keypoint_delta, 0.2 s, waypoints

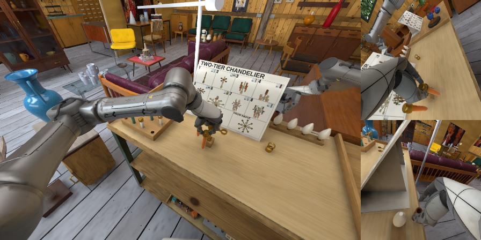R 512 435 567, -23 96 -12, -46 0 89, 23, tips 14 23 134, 17 78 136, 6 47 80, -11 43 71. L 101 392 360, 1 99 14, -100 0 5, 9, tips 16 -32 134, 17 -67 136, 7 -49 68, -11 -46 60. Base. Camera 1332, 0 68 74, 100 0 0

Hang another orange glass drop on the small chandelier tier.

R500500500502499495498499503t500500500i500500500m500500500r500500499 L500500500496501500505501500t500501500i500499500m500501501r500501501 B500501500
